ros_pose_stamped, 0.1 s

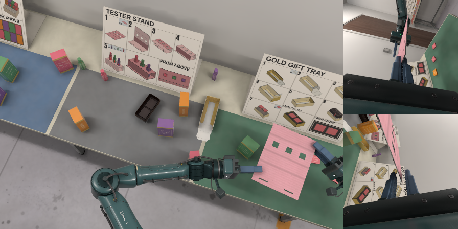R 641 -77 265, 41 91 0, -1 0 100, 20. L 483 71 264, 43 -90 0, 0 0 -100, 1. Base. Camera 140 222 1445, 31 15 -94, 43 -90 0
right_pose: {position: {x: 0.6413, y: -0.0773, z: 0.2653}, orientation: {x: 0.144, y: 0.691, z: 0.691, w: 0.155}}
right_gripper: {position: 0.0197}
left_pose: {position: {x: 0.4834, y: 0.0713, z: 0.2644}, orientation: {x: -0.155, y: 0.689, z: -0.690, w: 0.158}}
left_gripper: {position: 0.0010}
base: {forward: 0.0000, left: 0.0000, turn_left: 0.000}

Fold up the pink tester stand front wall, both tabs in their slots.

right_pose: {position: {x: 0.6457, y: -0.0706, z: 0.2653}, orientation: {x: 0.145, y: 0.691, z: 0.691, w: 0.155}}
left_pose: {position: {x: 0.4834, y: 0.0712, z: 0.2645}, orientation: {x: -0.154, y: 0.689, z: -0.690, w: 0.158}}
left_gripper: {position: 0.0000}
base: {forward: 0.0000, left: 0.0002, turn_left: 0.000}
